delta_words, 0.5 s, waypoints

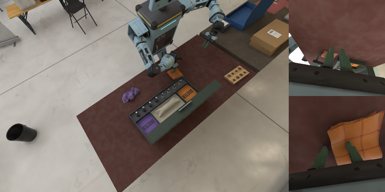R 199 1220 924, 3 100 -6, 49 -7 -87, 50. L 522 1066 1080, -40 87 -30, 61 0 -79, 16. Base. Camera 2036, -8 89 45, 100 9 0

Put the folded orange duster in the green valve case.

R right 2 down 2 near 4 tipaway 0 close 16 L right 0 tipaway 0 B500500500
